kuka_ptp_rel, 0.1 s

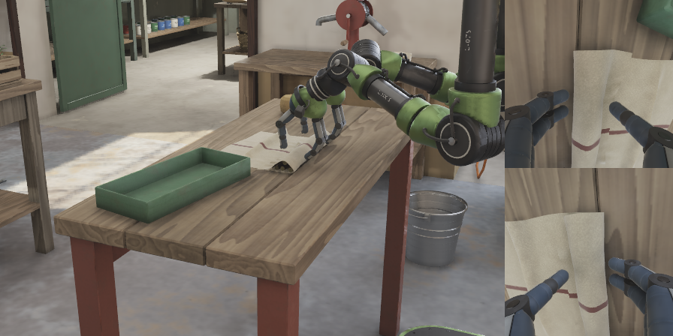R joints -29 -9 119 -26 -63 -149, 474 -72 43, 23 -1 -97, -97 0 -23, 51, tips 0 -35 145, 12 33 146, -12 33 146. L joints -28 -10 120 -26 -63 -150, 470 79 44, 23 0 -97, 97 1 23, 51, tips 0 35 146, 12 -33 147, -12 -33 147. Torso joints 599. Base. Camera -87 1468 511, 41 -85 -33, -90 -44 -1

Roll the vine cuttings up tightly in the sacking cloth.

R: PTP_REL {A1 -0.49, A2 -1.12, A3 -0.06, A4 -2.01, A5 1.96, A6 2.04}
R: GRIP(51.6)
L: PTP_REL {A1 -0.78, A2 -1.34, A3 -0.11, A4 -2.62, A5 2.38, A6 2.68}
L: GRIP(51.9)
